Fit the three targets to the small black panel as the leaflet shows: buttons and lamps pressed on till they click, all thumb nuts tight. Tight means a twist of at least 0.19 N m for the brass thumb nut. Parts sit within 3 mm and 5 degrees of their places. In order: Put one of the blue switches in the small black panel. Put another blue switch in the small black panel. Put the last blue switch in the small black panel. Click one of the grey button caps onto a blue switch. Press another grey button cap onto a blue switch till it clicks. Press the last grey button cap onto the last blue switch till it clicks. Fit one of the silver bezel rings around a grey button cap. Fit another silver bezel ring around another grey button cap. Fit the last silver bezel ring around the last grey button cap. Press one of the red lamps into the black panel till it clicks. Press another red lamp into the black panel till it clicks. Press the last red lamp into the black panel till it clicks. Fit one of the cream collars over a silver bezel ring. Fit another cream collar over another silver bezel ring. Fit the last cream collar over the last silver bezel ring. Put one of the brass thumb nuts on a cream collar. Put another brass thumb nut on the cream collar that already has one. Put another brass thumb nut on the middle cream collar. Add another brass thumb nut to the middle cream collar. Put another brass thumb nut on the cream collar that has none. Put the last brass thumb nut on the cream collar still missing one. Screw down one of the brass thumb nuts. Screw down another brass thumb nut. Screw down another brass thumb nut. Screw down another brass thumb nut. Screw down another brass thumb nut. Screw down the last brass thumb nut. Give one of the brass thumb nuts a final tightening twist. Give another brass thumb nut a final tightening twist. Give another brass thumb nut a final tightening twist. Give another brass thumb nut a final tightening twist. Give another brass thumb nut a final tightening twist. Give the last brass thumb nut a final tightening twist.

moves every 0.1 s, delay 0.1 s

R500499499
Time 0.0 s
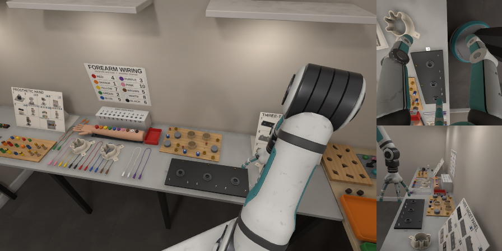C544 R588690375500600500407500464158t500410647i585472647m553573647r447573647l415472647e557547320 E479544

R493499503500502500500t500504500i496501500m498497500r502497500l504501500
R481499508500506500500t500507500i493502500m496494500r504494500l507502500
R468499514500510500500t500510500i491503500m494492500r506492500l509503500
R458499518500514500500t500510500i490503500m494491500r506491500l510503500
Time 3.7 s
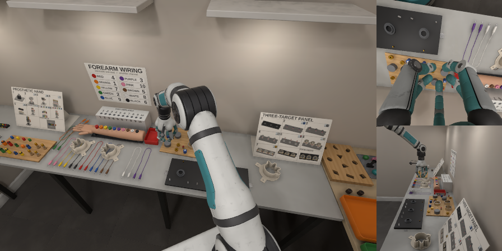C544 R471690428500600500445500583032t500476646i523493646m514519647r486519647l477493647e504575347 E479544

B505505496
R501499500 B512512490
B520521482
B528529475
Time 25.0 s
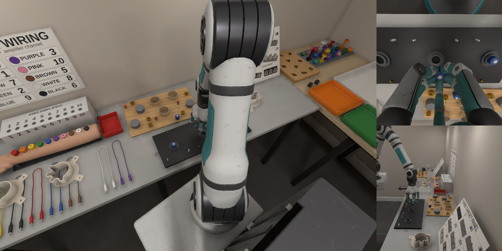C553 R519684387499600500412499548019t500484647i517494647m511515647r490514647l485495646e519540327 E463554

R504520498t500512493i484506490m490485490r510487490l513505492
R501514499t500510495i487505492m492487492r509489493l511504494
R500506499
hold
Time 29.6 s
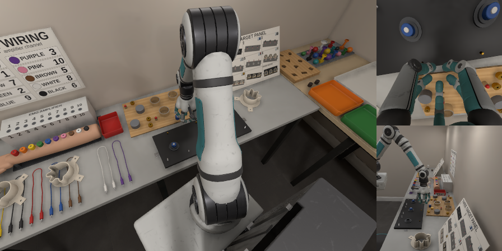C553 R495687407500600499425501566033t500475646i523492647m514520647r486520647l477493647e508549341 E463554

R477499518500507500500
R484499513500505500500
R492499507
hold
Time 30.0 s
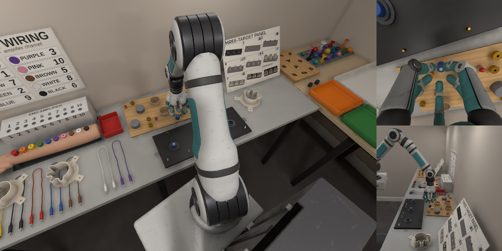C553 R486687414501600499431501573033t500475646i523492647m514520647r486520647l477493647e504553344 E463554

R500499499501500501500
hold
hold
R501506500
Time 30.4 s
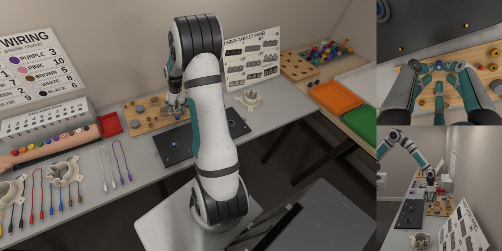C553 R485687414500600500431500573033t500475646i523492647m514520647r486520647l477493647e504553344 E463554

R501513500
R501517500
R501517499
R501513499
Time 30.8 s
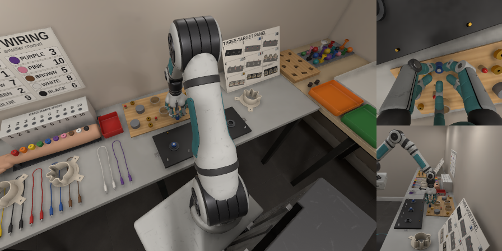C553 R485693415500600500431500573033t500475646i523492647m514520647r486520647l477493647e503556347 E463554

R500509499
hold
hold
R501499499t500502500i497501500m499498500r501498500l502501500
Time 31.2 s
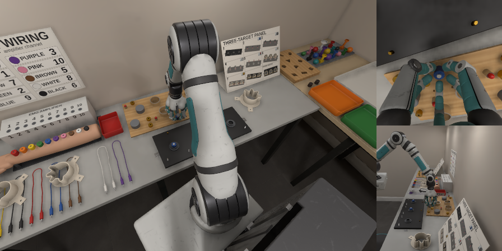C553 R485696415500600500431500573033t500475646i523492647m514520647r486520647l477493647e503557349 E463554

Rt500505500i494502500m497495500r503496500l506502500
Rt500508500m495492500r505493500l509503500
Rt500510500i494502499m496495499l506502499
Rt500505500i494502499m496495499l506502499
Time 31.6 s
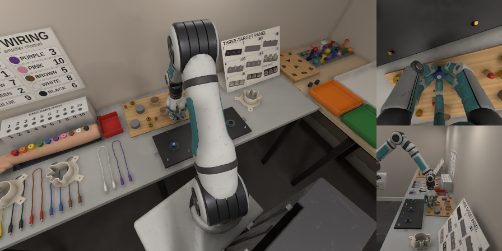C553 R485696415500600500431500573021t500482647i518494647m511515648r489515647l482495647e503557349 E463554

Rt500501499i497501499r501498499l503501499
Rt500505496i491503495m494491495r505492495l510503495
Rt500511493i485505490m490486490r510487490l517505490
Rt500514492i481506488m488483487r512484488l520506487
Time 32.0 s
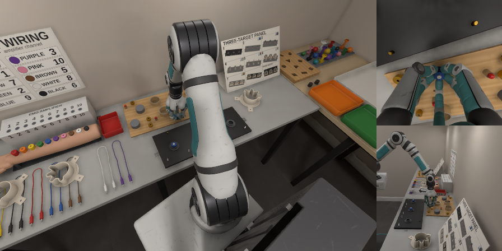C553 R485696415500600500431500573019t500482646i517495647m510514647r490514647l483495647e503557349 E463554

Rt500513493m489484488l519506488
Ri483505490m489484489r511486490
hold
hold
R500487499
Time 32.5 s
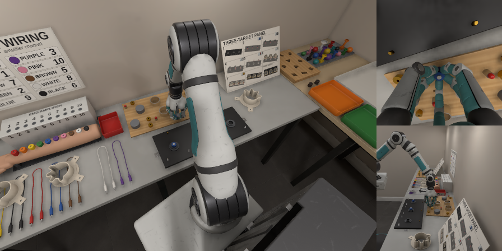C553 R485696415500600500431500573018t500483646i516495646m510514647r490514646l484495647e503557349 E463554

R502474499
R511464498500498500500
R522463496500496500500
R536474494500495500500
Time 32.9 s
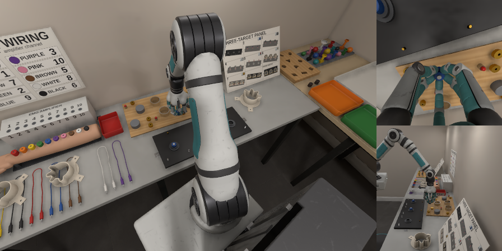C553 R490683414500600500429500571018t500483646i516495646m510514647r490514646l484495647e507550341 E463554

R546487493499495500500
R551496492499495500500
R552498492500494500500
R552499492500494499500
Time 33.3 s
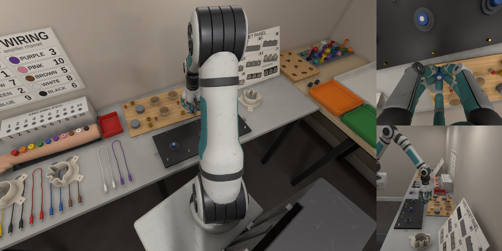C553 R510680411499600500424499565018t500483646i516495646m510514647r490514646l484495647e516546338 E463554

R552499491500494499500
R551499492500494499500
R551500491500494499500
R551500492500494500500
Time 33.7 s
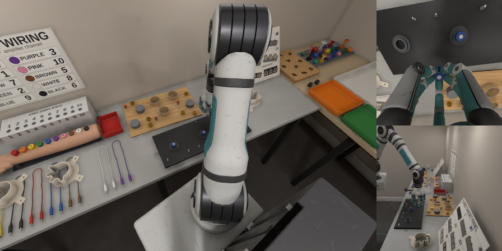C553 R533680408500600500418500557018t500483646i516495646m510514647r490514646l484495647e525545336 E463554

R551500492500495500500
R550504492500495499500
R545509492500495499500
R529517494500496499500
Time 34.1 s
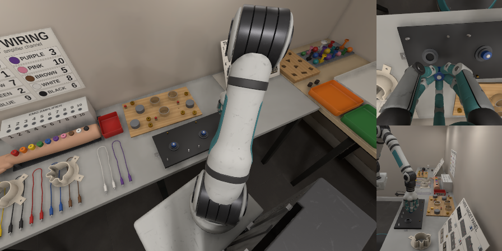C553 R555683404499600500413500550018t500483646i516495646m510514647r490514646l484495647e534547336 E463554

R513523497500497499500
R503521499
R500514499
R499506499
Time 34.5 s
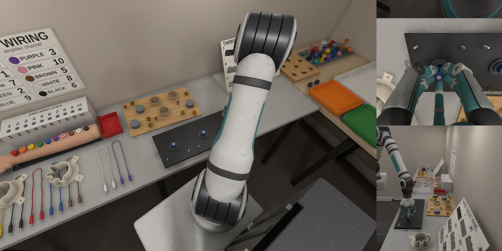C553 R557691404500600499412500548018t500483646i516495646m510514647r490514646l484495647e537551341 E463554

R499502499
hold
hold
hold
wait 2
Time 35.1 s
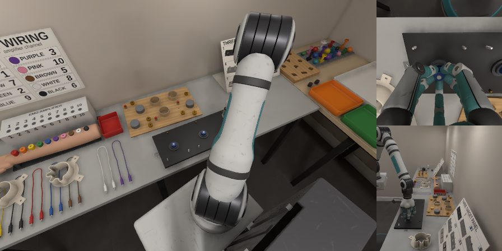C553 R557691404500600500412500548018t500483646i516495646m510514647r490514646l484495647e537551341 E463554

R499498499
hold
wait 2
R500500499
R500501498
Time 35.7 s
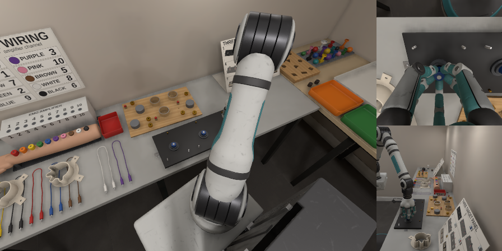C553 R557691404500600500412500548018t500483646i516495646m510514647r490514646l484495647e537551341 E463554

R500502498
R500503499
R500505499i483504490m490484489l518507489
R500505499
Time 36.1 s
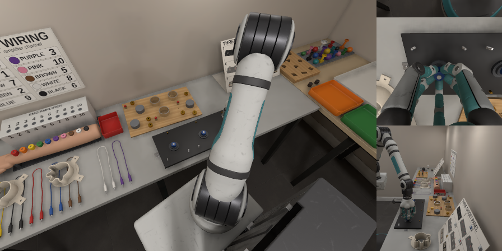C553 R557693404500600500412500548018t500483646i516495646m510514647r490514646l484495647e537552342 E463554

R500505499
R500505499
R500505499
hold
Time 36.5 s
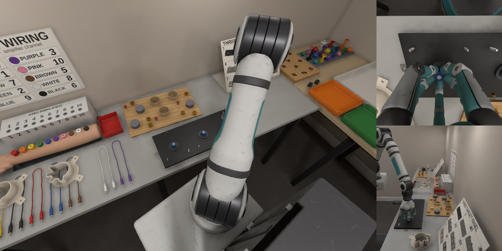C553 R557695404500600500412500548018t500483646i516494646m510513647r490514646l484495646e537553343 E463554

R500499499
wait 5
Rt500508496i490503495m493490494r506491495l512504494
Rt500501499i498501499m499498499r501498499l502501499
Rt500499500i501500500m500501500r500501500l499500500
Rr500501500
Rt500499500m500501500r500501500l499500500
Ri501500500m501501500r499501500
Rt500496499i504499499m503503499r498503499l496499499
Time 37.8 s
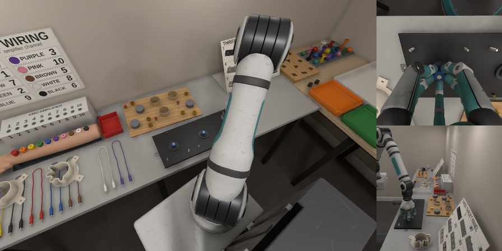C553 R557695404500600500412500548022t500480647i518494647m511515647r489516647l482495647e537553343 E463554

Rt500495499i506498499m504506499r496504499l493498499
Rt500496500i505498500l493497500
Ri503499501m501503501r498502501l497498501
Rm500501501
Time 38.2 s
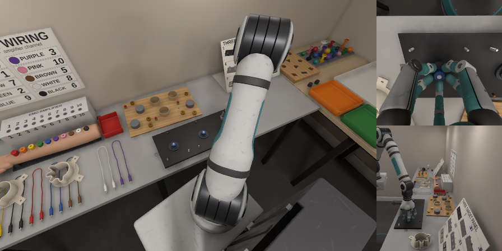C553 R557695404500600500412500548033t500476646i524492647m515520647r486520647l476492647e537553343 E463554

Rl501500500
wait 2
R499486499
R496473500t500498500i501500500m501501500r499502500l498500500
R482470502t500495500i504499500m503504500r497505500l495499500
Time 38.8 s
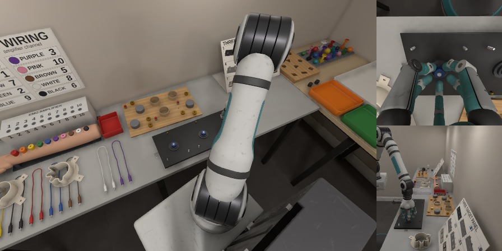C553 R556689404500600500412500548033t500475646i524492647m515520647r486520647l477492647e536550340 E463554

R465475505t500491500i508498500m505507500r495507500l492497500
R453485509t500489500i510497500m506509500r493509500l490496500
R448494510i509497500m505507500r494507500l491497500
R446499510t500495500r496505500
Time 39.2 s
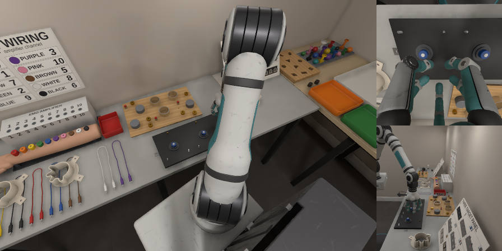C553 R538683408501600500413501548054t500464646i533490647m520528647r480528647l467489646e527547338 E463554

R446499510
R446499510m501501500
R447499510
R447499509
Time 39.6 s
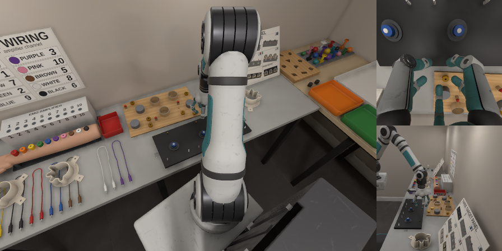C553 R512682413501600499413501548059t500463646i536488647m522530647r478530647l464488647e517548340 E463554

R447499510
R447499510
R447499510
R447499510
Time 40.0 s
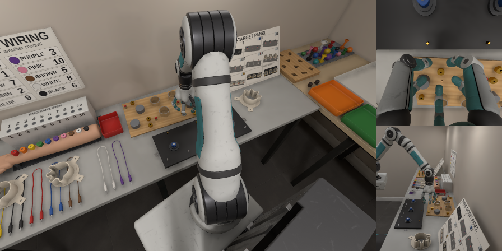C553 R492682417501600499413501548059t500463646i536488647m522530647r478530647l464488647e507551343 E463554

R446499510
R447499510
R447499510
R447499510
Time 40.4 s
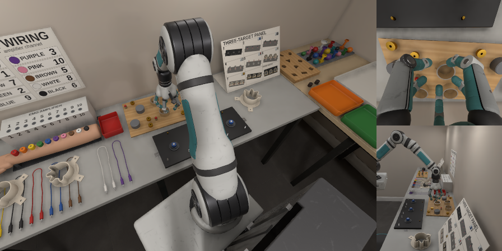C553 R468682422501600499412501548059t500463646i536488647m522530647r478530647l464488647e497557346 E463554

R447500510
R447499510
R448499510
R453501509
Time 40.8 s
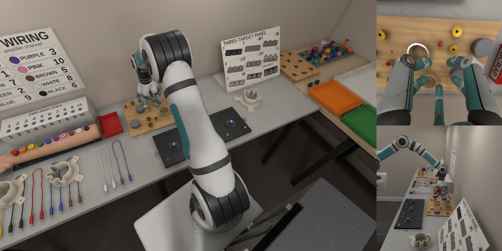C553 R445682426501600499412501548059t500463646i536488647m522530647r478530647l464488647e486566350 E463554

R460503507
R473507505
R486511503
R495508501
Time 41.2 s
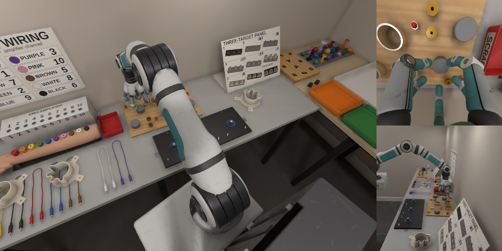C553 R432686428501600499412501548059t500463646i536488647m522530647r478530647l464488647e480575352 E463554

hold
hold
hold
hold
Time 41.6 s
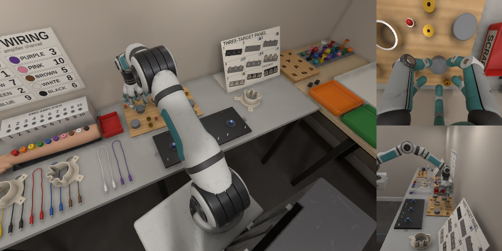C553 R432687429500600500412500548059t500463646i536488647m522530647r478530647l464488647e479575352 E463554

hold
R502499500
hold
R502499500
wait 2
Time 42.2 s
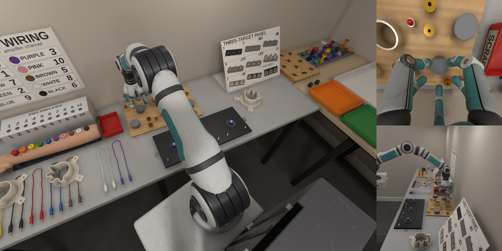C553 R432687429500600500412500548059t500463646i536488647m522530647r478530647l464488647e479575352 E463554

hold
R501507499
R501514499
R501519499
R500519499
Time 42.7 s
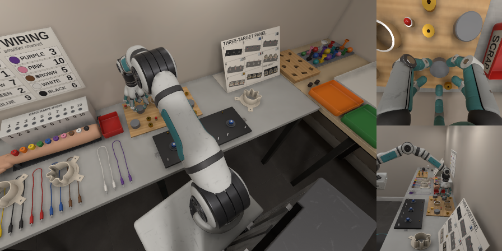C553 R432692429500600500412500548059t500463646i536488647m522530647r478530647l464488647e479578354 E463554

R501515499
R501509500
R501503500
hold
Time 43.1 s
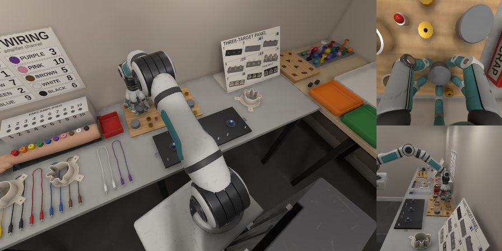C553 R432697429500600500412500548059t500463646i536488647m522530647r478530647l464488647e478581355 E463554

R501499499
Rt500503500i496501500m498497500r503497500l503501500
Rt500507500i492502500m496494500r505494500l507502500
Rt500510500i490503500m494491500r506491500l510503500
Rt500505500i494502500m497495500r503495500l505501500
Rt500499500i499501499m497495499r501499499l505502500
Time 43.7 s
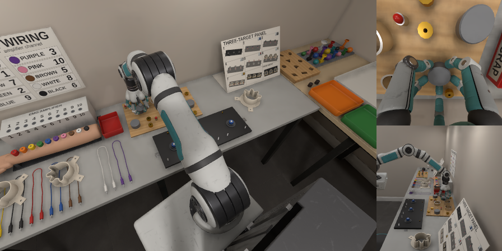C553 R432697429500600500412500548046t500469647i530490648m518525647r482525647l470490647e478581355 E463554

Rt500505498i492503497m495494497r505493497l506502498
Rt500514494i481506491m488485491r512484491l517506492
Rt500522490i471509484m483477485r518476485l527509485
Rt500522489i469510482m482475483r519475483l529510483
hold
Ri470509483
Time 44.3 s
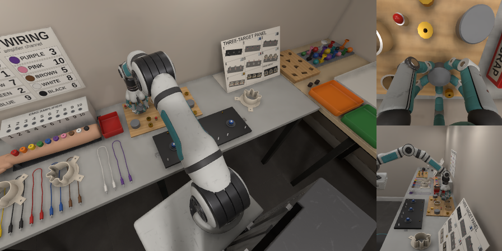C553 R432697429500600500412500548043t500471646i528491647m517523647r482524647l473491646e478581355 E463554

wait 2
R501486500
R502472498
R509462490
R518463480
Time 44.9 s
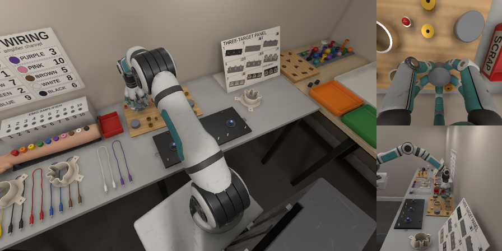C553 R434687427500600500412500548043t500471646i528491647m517523647r482524647l473491646e480574351 E463554

R527474470
R533488461
R536496458
R537498458
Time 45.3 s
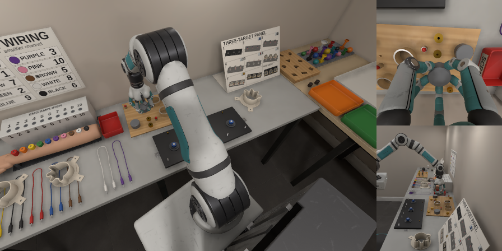C553 R446680412500600500412500548043t500471646i528491647m517523647r482524647l473491646e488557341 E463554

R537499458i470508483
R537499457
R537499457
R537499458
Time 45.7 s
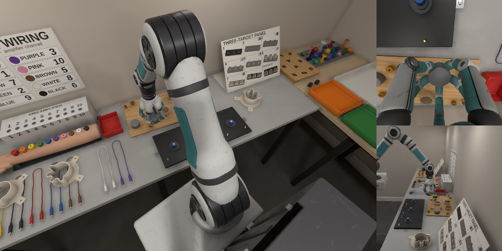C553 R462680394500600500412500548043t500471646i528491647m517523647r483524647l473491646e496545330 E463554

R536499458
R536500458
R535503459
R532507462
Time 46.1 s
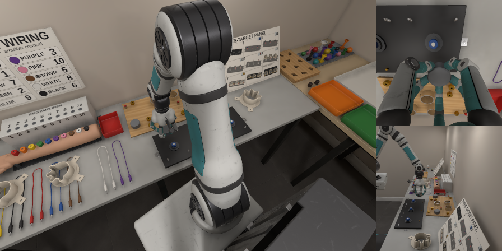C553 R477681376500600500412500548043t500471646i528491647m517523647r483524647l473491646e504538320 E463554

R521516475
R510524489
R503523497
R501516499i469507483m481476483r519476483l528509484
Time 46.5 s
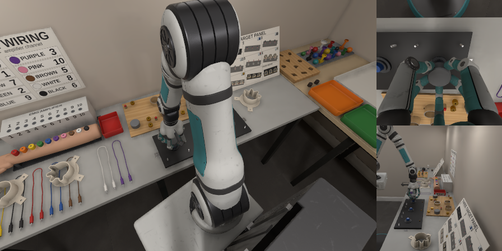C553 R483690369500600500412500548043t500471646i528491647m517523647r483524647l473491646e504539323 E463554

R501507500
hold
hold
hold
R501500499
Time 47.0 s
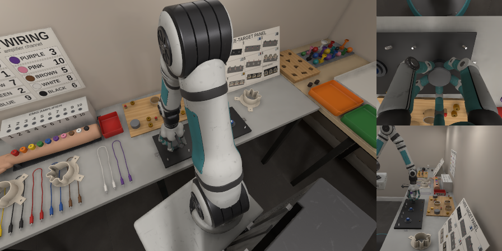C553 R483692369500600500412500548043t500471646i528491647m517523646r483524646l473491646e503540324 E463554

R501501499
R501502499
R501504499
R501505499
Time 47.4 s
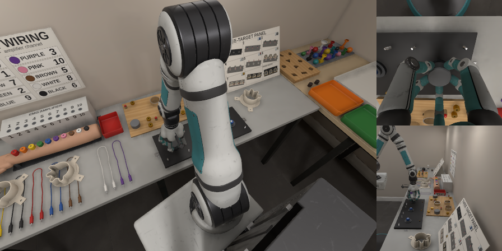C553 R483693369500600500412500548043t500471646i528491647m517523646r483524646l473491646e502541325 E463554

R501505500
R501505500
R501505500
R501507499
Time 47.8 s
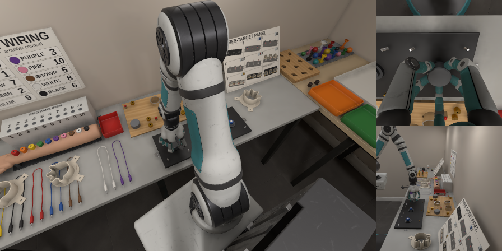C553 R483695369500600500412500548043t500471646i528491647m517523646r483524646l473491646e502542327 E463554

R501508499
R501499500i470510483m482476483r518475483
hold
hold
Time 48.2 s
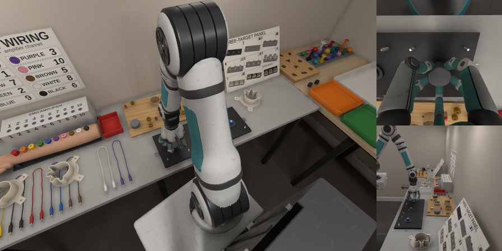C553 R483695369500600499412500548043t500471646i528491647m518523646r483524646l473491646e502541327 E463554

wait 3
R501500499t500513494i481506491m488484491r512484491l517506491
Rt500502499i496501499m498497499r502497499l503501499
Rt500499500i501500500m500501500r500501500l499500500
hold
Rt500499500m500500499r500500499
Ri501500500m500500499l500500499
Rt500496500i503499500m502503500r498502500l497499500
Rt500493500i507497500m504506500r496505500l493497500
